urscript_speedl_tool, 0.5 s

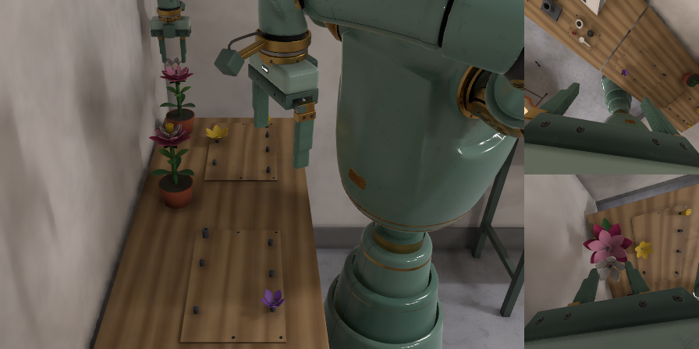R -261 598 1494, 1 100 -1, 100 -1 0, 47. L 27 370 634, 0 100 0, -44 0 90, 110. Base. Camera 858, 0 56 83, 100 -1 0

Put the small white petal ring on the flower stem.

speedl(in_tool([0.024, 0.002, 0.005, 0.00, 0.00, 0.00]), a=5) # right
rq_move(163) # right
speedl(in_tool([0.000, 0.000, 0.000, 0.00, 0.00, 0.00]), a=5) # left
rq_move(0) # left
set_base([0.000, 0.000, 0.000])
